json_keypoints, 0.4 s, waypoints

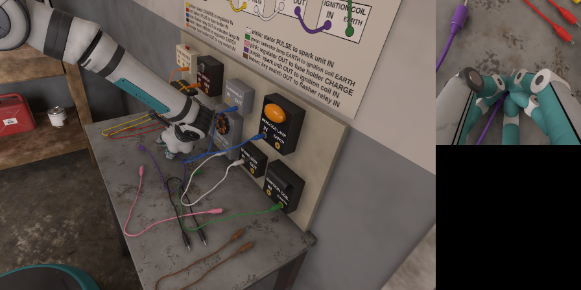R 631 -117 23, 15 67 -72, 88 -43 -21, 7, tips 0 -11 144, 10 -3 144, 6 8 144, -5 13 145, -12 -8 145. Base. Camera 216 -711 553, 59 55 -59, 71 -70 5
{"arm": {"points": [612.8, -197.7, 109.9, 619.4, -111.3, 25.7, 643.1, -122.9, 20.0], "thumb": [0.0, -10.6, 144.3], "index": [9.5, -3.4, 144.0], "middle": [5.9, 7.9, 144.1], "ring": [-4.9, 13.1, 145.3], "little": [-11.7, -7.6, 145.3]}, "base": [0.0, 0.0, 0.000]}

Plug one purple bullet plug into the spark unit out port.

{"arm": {"points": [609.2, -196.2, 119.5, 618.9, -111.3, 34.7, 636.5, -119.9, 30.5], "thumb": [0.0, -6.0, 141.4], "index": [1.5, -0.9, 139.2], "middle": [0.9, 1.6, 139.5], "ring": [-1.3, 2.8, 139.4], "little": [-2.6, -1.0, 139.2]}, "base": [-0.1, 0.0, 0.000]}
